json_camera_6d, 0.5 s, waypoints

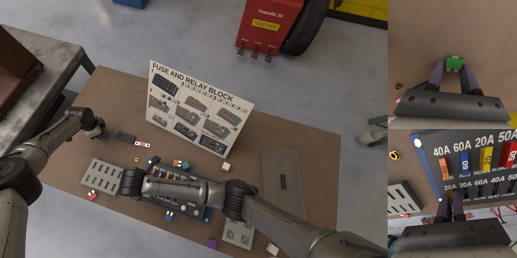R -183 224 708, 0 36 93, 95 30 -12, 8. L -433 16 856, 0 37 93, -45 -83 33, 38. Base. Head -11 69. Camera 1660, 0 -36 -93
{"right": {"position": [-0.183, 0.224, 0.708], "rotation": [0.324, -0.882, 0.343, 0.946, 0.302, -0.116], "gripper": 0.008}, "left": {"position": [-0.433, 0.016, 0.856], "rotation": [-0.893, 0.418, -0.166, -0.450, -0.829, 0.331], "gripper": 0.038}, "base": [0.000, 0.000, 0.000], "head": [-0.197, 1.199]}

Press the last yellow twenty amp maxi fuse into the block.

{"right": {"position": [-0.183, 0.226, 0.712], "rotation": [0.320, -0.882, 0.346, 0.947, 0.301, -0.110], "gripper": 0.000}, "left": {"position": [-0.433, 0.018, 0.861], "rotation": [-0.889, 0.427, -0.166, -0.458, -0.829, 0.321], "gripper": 0.038}, "base": [0.000, 0.000, 0.000], "head": [-0.198, 1.199]}
